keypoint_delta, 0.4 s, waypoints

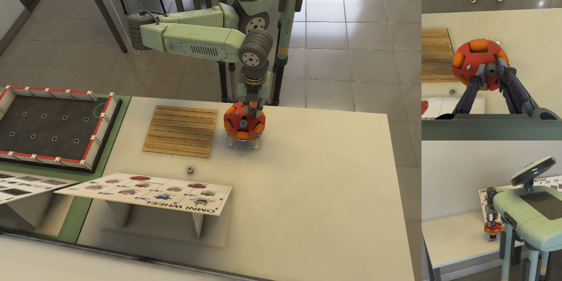R 56 694 483, 0 100 0, 98 0 -21, 22. Base. Camera 838, -10 88 47, 99 12 0

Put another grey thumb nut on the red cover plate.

R500508501521500495478500504 B499500500
